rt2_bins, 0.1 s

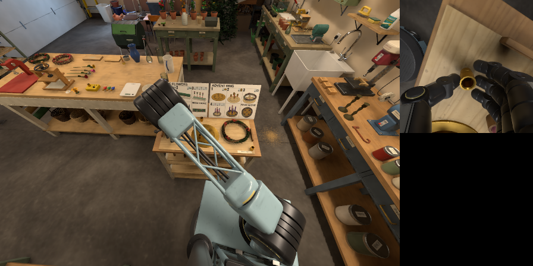R 516 575 50, 0 0 -100, 83 56 0, 23, tips 0 -22 174, 30 20 176, 0 24 178, -30 21 177. Camera 10 221 965, 55 13 -83, 23 -97 0

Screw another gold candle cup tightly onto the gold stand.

0 128 128 130 128 128 135 244 128 129 128 128 127 128 128 126 128 128 127 128
